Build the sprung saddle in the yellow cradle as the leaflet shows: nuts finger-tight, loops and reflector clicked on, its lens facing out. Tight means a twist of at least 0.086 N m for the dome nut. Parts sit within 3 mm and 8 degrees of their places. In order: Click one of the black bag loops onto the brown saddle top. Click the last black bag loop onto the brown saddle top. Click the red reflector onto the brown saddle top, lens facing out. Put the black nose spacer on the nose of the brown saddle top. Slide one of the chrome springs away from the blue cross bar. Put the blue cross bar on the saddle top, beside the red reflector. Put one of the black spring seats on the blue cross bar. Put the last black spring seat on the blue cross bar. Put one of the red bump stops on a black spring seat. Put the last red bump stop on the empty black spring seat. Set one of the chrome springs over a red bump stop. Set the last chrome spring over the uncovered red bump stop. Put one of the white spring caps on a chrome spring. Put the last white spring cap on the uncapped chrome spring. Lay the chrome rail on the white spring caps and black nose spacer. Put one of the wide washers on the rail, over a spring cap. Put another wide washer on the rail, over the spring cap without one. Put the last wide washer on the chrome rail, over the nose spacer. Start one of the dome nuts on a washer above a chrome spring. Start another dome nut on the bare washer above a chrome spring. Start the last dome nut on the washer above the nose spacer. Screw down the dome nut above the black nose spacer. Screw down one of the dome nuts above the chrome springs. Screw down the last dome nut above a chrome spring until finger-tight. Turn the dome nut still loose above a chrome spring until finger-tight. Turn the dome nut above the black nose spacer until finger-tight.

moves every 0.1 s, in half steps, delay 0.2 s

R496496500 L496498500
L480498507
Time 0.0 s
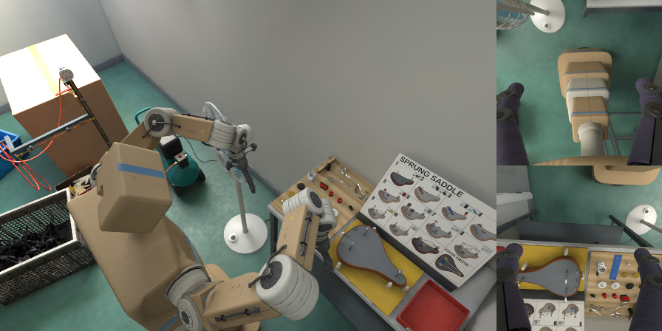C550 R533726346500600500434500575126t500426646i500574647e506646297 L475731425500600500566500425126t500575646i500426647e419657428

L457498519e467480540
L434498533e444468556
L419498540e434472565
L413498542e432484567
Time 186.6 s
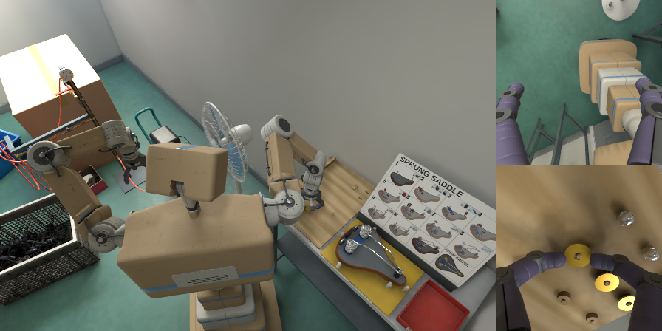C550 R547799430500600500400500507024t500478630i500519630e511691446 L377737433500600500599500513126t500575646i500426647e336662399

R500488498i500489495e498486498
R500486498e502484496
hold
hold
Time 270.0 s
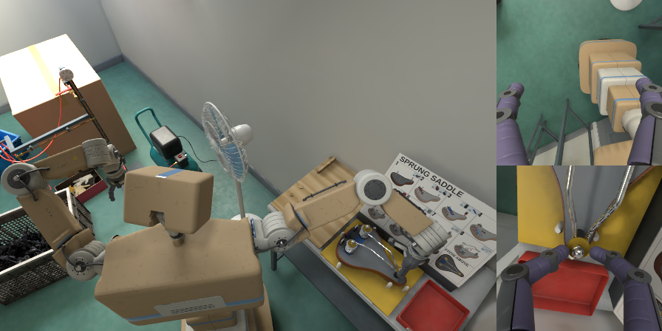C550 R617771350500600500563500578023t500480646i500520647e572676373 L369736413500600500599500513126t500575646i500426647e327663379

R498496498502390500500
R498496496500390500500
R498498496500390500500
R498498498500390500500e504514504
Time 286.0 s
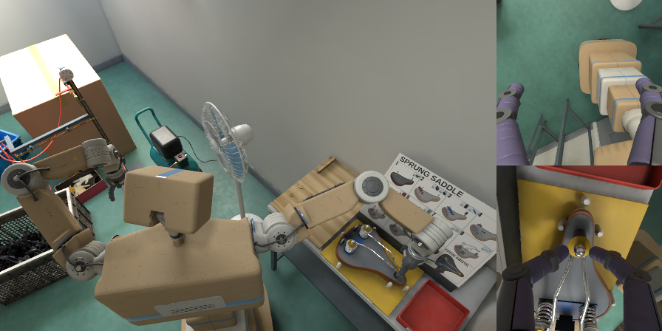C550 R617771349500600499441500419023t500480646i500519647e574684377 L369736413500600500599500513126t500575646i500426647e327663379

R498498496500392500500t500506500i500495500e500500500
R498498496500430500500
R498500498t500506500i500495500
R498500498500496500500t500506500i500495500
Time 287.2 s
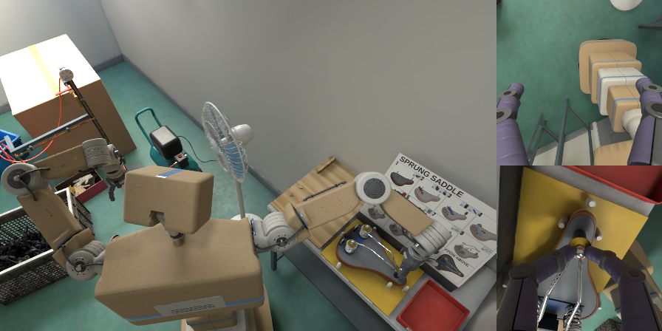C550 R617772349500600500447500415009t500487646i500513646e573680374 L369736413500600500599500513126t500575646i500426647e327663379

R498498498500618500500e500504504
R498498498500618500500e500502500
R498496498500618500500e500500500
R498496498500620500500e500502500
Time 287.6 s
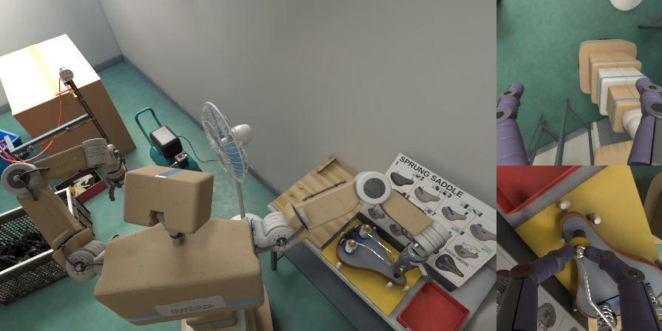C550 R617772349500600500400500498009t500487646i500513647e573679374 L369736413500600500599500513126t500575646i500426647e327663379

R498498500500620500500e500500500
R498498500500618500500e500498498
R498498498500618500500e502502500
R500498498500620500500e500502500
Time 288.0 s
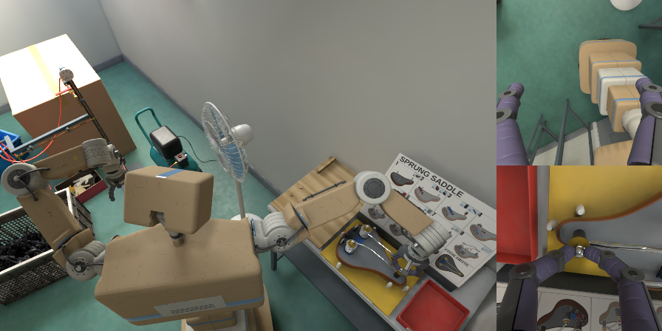C550 R617772349500600500427500569009t500487646i500513647e573679374 L369737413500600500599500513126t500575646i500426647e327663379

R500498498500618500500e500502500
R500498498500620498500e500500500
R500498498500612498500
R498496498502570500500
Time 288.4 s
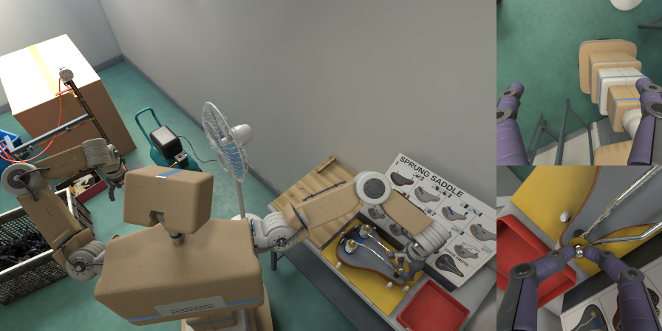C550 R617772349500600499516501599009t500487646i500512647e573679374 L368736413500600500599500513126t500575646i500426647e327663379

R498498498502526500500
R500498498
hold
Rt500505498i500494497
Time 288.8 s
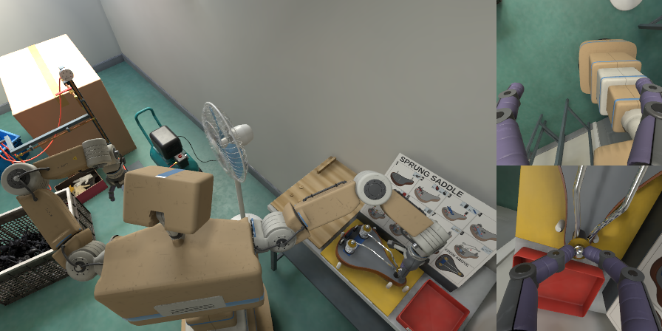C550 R617772349500600500556500583009t500487646i500512647e572677373 L369736413500600500599500513126t500575646i500426647e327663379

Rt500502499i500498499
Rt500499500i500501500
Rt500497500i500503500
Rt500495500i500505500
Rt500494499i500506500
Rt500496499
Rt500499500i500502500
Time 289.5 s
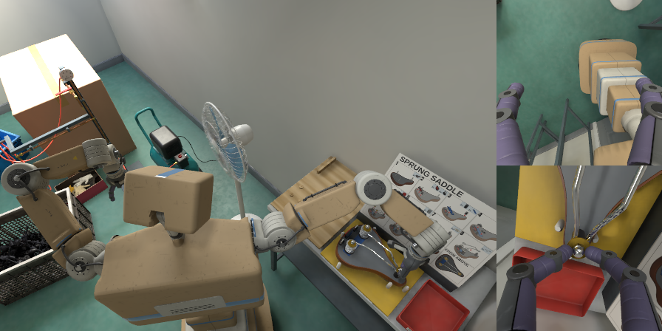C550 R617772349500600500556500583013t500484647i500514647e572677373 L369736413500600500599500513126t500575646i500426647e327663379

R498492498
R498476498500498500500
R496460500500490500500
R493454509500462500500
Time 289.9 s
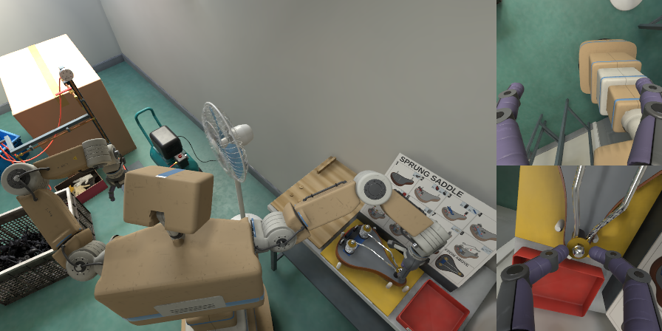C550 R617771349500600500556500583023t500480646i500519647e572677373 L369736413500600500599500513126t500575646i500426647e327663379

R489460517500434500500
R487474521500414500500
R486486523500404502500
R486492523500400502500
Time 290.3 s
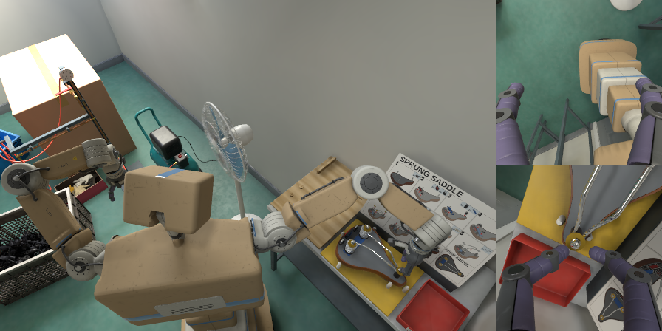C550 R616763352500600500532500595022t500480646i500519647e570673376 L368736413500600500599500513126t500575646i500426647e327663379

R486492523500400500500
R484492525502400500500e488496523
R484490525502400502500e485488517
R484490523500402502500e483486517
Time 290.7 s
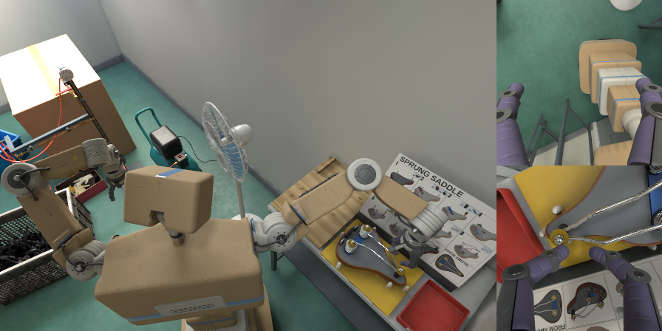C550 R613761357500600499461501592022t500480646i500519647e568675383 L369736413500600500599500513126t500575646i500426647e327663379

R486492523500400500500e484494523
R484492525500398500500e483492521
R486490525500400500500e485496521
R486490523500398500500e483492519
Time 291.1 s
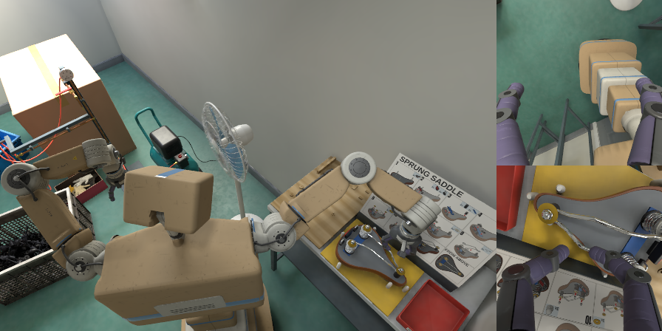C550 R611760362500600500413500550022t500480646i500519647e565673387 L368736413500600500599500513126t500575646i500426647e327663379

R486492523500400500500e485496519
R484492525500400502500e483496519
R484490525500398500500e483496519
R486490523502400500500e483494517
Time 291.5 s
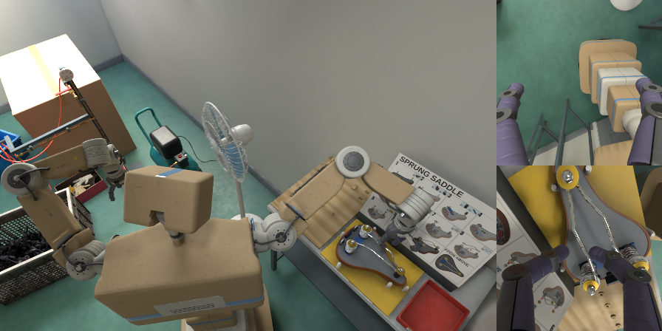C550 R608759368500600500402500478022t500480646i500519647e561672391 L369736413500600500599500513126t500575646i500426647e327663379

R486492523500400500500e485496517
R486492523500398500500e483492515
R484490525500398500500e481494517
R484490525500398502500e483498517
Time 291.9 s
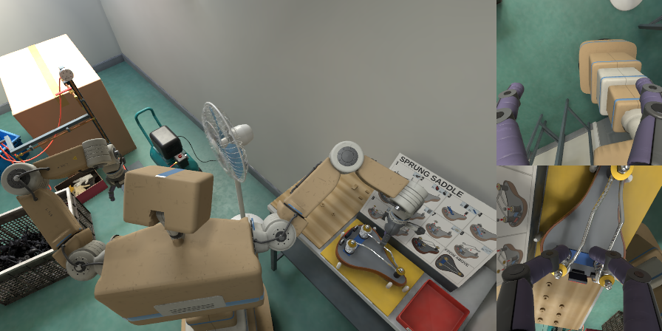C550 R605758374500600500451500413022t500480646i500519647e557671395 L369736413500600500599500513126t500575646i500426647e327663379

R484492525500400502500e483496515
R486492523500400500500e483494513
R486490523502398500500e481492511
R484490523502400502500e483498515
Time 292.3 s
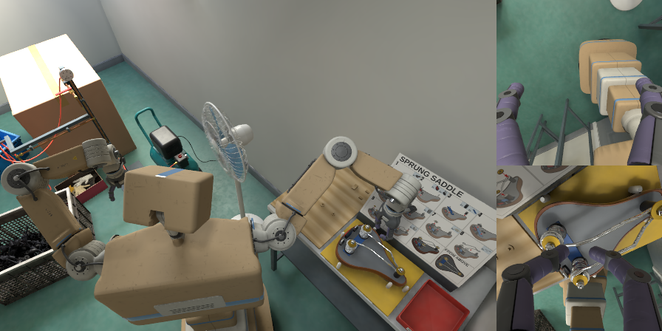C550 R602757380500600499522499403022t500480646i500519647e554669399 L368736413500600500599500513126t500575646i500426647e327663379

R484490525500400500500e483496513
R486492523500402500500e483498513
R487496521500406500500e485498511
R489514517500428500500e493504509
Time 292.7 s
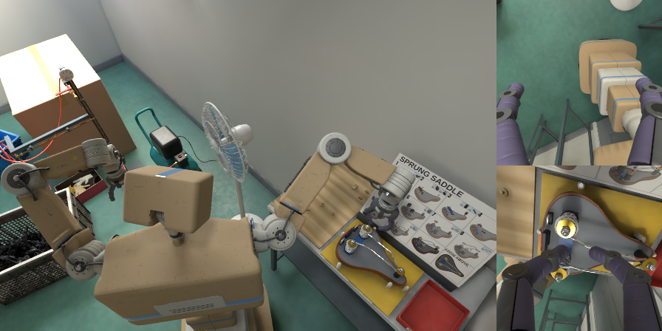C550 R599755385500600500577500436022t500480646i500519647e550668402 L368736413500600500599500513126t500575646i500426647e327663379

R493532511500452500500e501514510
R494532502500476500500e505520510
R498522500e505516508
R498510498
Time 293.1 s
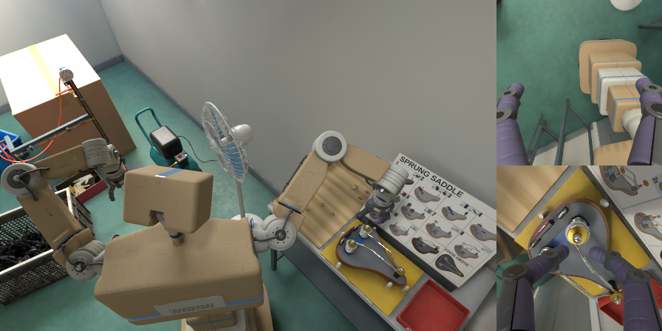C550 R597759390500600499600500494022t500480646i500519647e548669404 L368736413500600500599500513126t500575646i500426647e327663379

hold
R498498496
hold
hold
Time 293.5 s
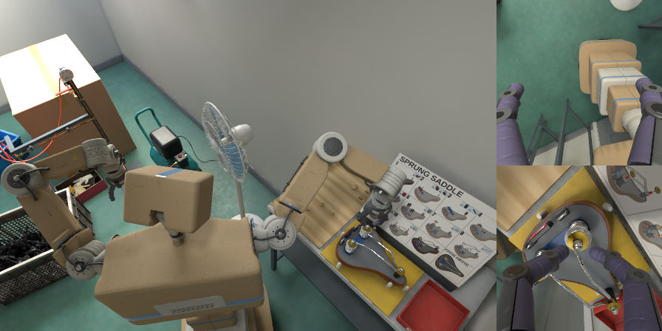C550 R597762390500600500600500498022t500480646i500519647e548672405 L369736413500600500599500513126t500575646i500426647e327663379

R496508498500504500500
R496518496500508500500
R496520496
R498516498502502500500
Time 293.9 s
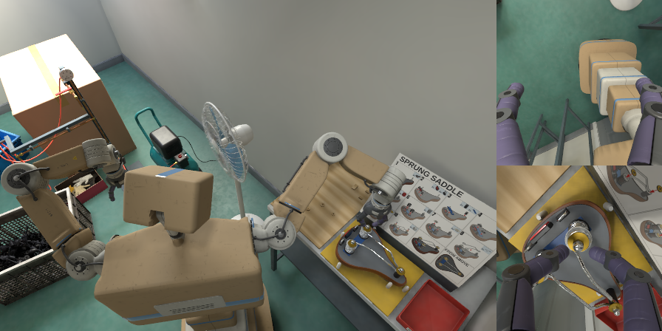C550 R597764390500600499600500496022t500480646i500519647e549672405 L368736413500600500599500513126t500575646i500426647e327663379

R498508498
Rt500506500i500495500
hold
Rt500506500i500495500
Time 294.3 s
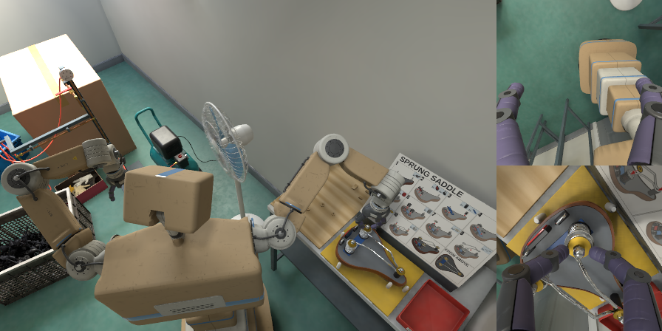C550 R597767390500600500600500494022t500480646i500519647e550674406 L369736413500600500599500513126t500575646i500426647e327663379

Rt500506500i500495500
Rt500501500i500495500
Rt500503498i500496498
Rt500506497i500492496
Rt500507497
Ri500492497
hold
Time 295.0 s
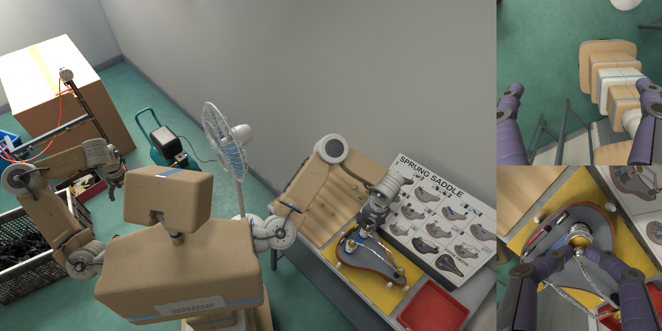C550 R596767390500600500600500494010t500486646i500513646e550674406 L369736413500600500599500513126t500575646i500426647e327663379

R498496498500508500500
R498496498500548500500
R498496498500592500500
R498496498500614500500
R498496498500618500500e501474482
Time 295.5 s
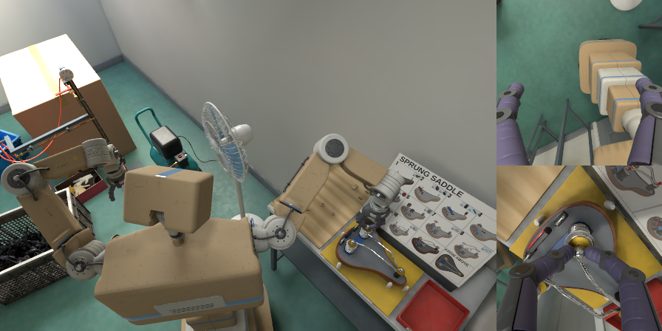C550 R596767390500600500598500480010t500487646i500513646e550674405 L369736413500600500599500513126t500575646i500426647e327663379

R498496498500618500500
R498496496500618500500
R498498498500618498500
R498498498498618498500
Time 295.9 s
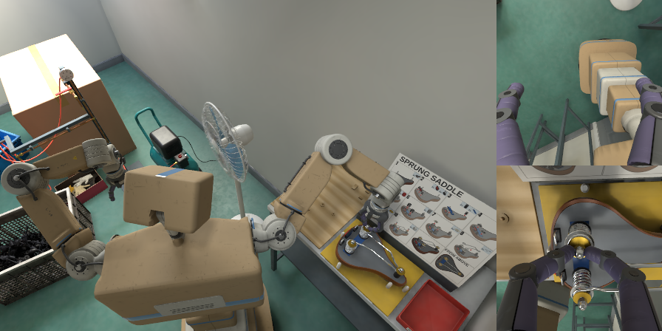C550 R596767390499600500550500413010t500487646i500513646e550669401 L369736413500600500599500513126t500575646i500426647e327663379

R498496498500620500500e502478476
R498496498500618500500
R498496498500616500500
R498496498500618500500
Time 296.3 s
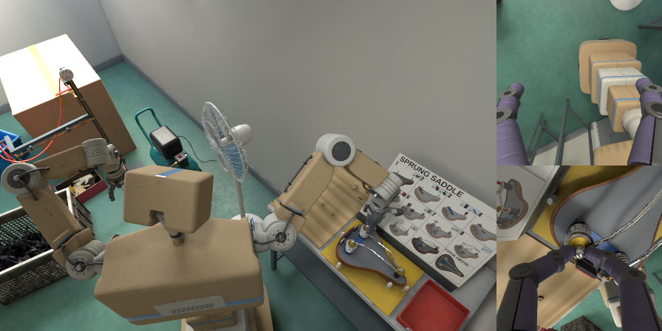C550 R596767390500600500465500406010t500487646i500513646e551664397 L368737413500600500599500513126t500575646i500426647e327663379

R496498498500620500500e506482476
R496498498500618500500
R498496498498616500500
R498496498498620500500
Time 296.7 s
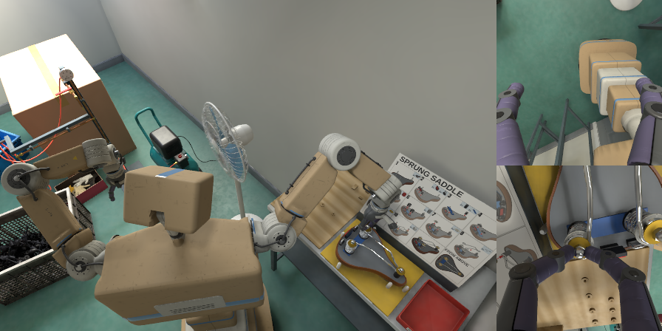C550 R597767390500600500410500456010t500487646i500513646e552661392 L369736413500600500599500513126t500575646i500426647e327663379

R496498498500620500500
R498498498500618500500e502500496
R498498498500616500500
R498496500500616498500e498502506
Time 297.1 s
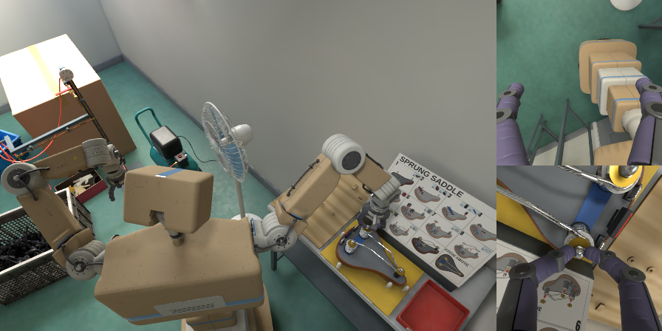C550 R596767390500600500413500550010t500487646i500513646e553658387 L369736413500600500599500513126t500575646i500426647e327663379

R498496498500620500500
R498498498500620500500e500502502
R498498498500618500500
R498496498500610500500
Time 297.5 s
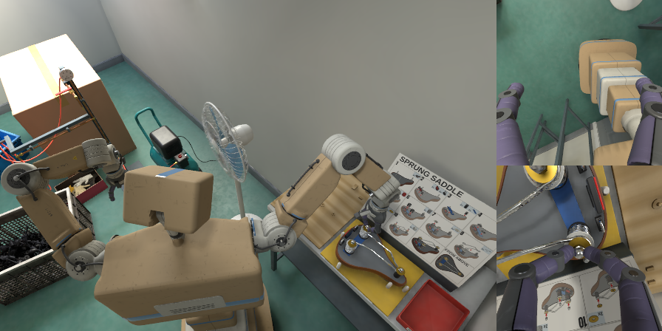C550 R596767390500600500482500598010t500487646i500513646e553658387 L368736413500600500599500513126t500575646i500426647e327663379

R498498498500572500500
R498498498500526500500
hold
hold
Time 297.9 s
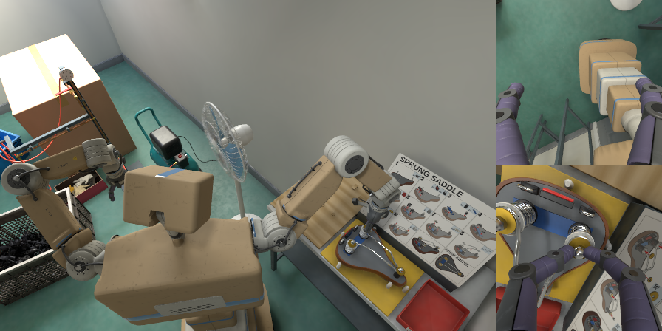C550 R596767390499600500549500587010t500487646i500513646e554657384 L369736413500600500599500513126t500575646i500426647e327663379

Rt500505498i500494498
Rt500502499i500498499
Rt500499500i500501500
Rt500497500i500503500
Rt500495500i500505500
hold
